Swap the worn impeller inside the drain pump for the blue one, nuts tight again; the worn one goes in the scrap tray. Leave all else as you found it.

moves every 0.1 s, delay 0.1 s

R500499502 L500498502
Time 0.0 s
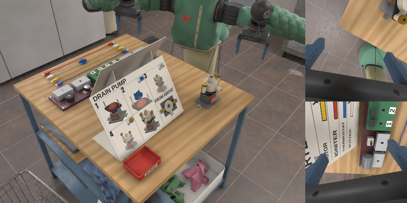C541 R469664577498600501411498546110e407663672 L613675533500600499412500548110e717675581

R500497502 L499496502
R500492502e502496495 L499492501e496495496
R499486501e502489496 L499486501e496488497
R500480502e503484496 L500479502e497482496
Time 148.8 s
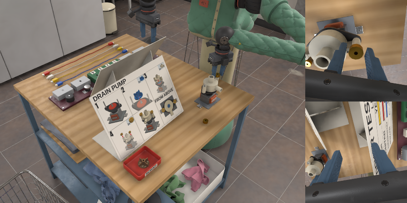C541 R494657542499600501429498570055e434593653 L579705535499600502588500547034e704664516

L500498501500444500500e497500499
L500498501499442500500e497502499
L499498502500443500500e496504499
L499499502500444500500e496505499
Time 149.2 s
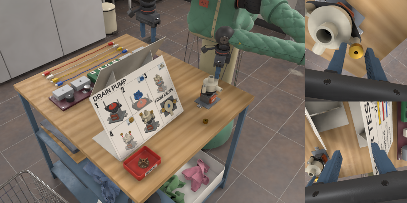C541 R494657542499600501429498570055e434593653 L579705534498600500514500599034e703664515

L500499501500443500500e496504499
L500499502500443500500e496504499
L500498502500443500500e496505499
L499498501500442500500e496504499
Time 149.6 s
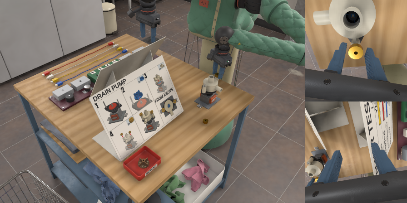C541 R494657542499600501429498570055e434593653 L579705534499600499446500584034e703665516

L500499501500442500500e496505499
L500498501500444500500e496504499
L500498502500444500500e496505499
L500498502500442500500e496504499
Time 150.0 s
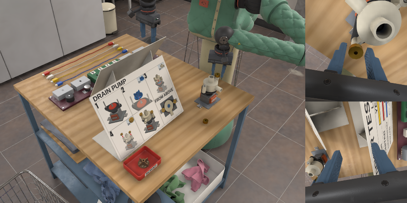C541 R494657542499600501429498570055e434593653 L580705533500600498400500504034e703666516

L500499502500443500500e497504499
L500498501500443500500
L500498501500446500485
L500499502500466500500
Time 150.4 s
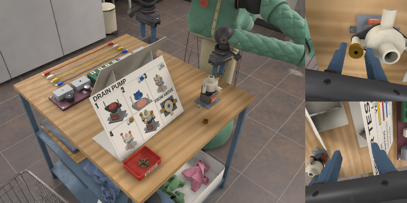C541 R494657542499600501429498570055e434593653 L581705534501600499428501431034e703667516

L500498502500485500500
hold
hold
L500498502500500500493
L500498502500500500504
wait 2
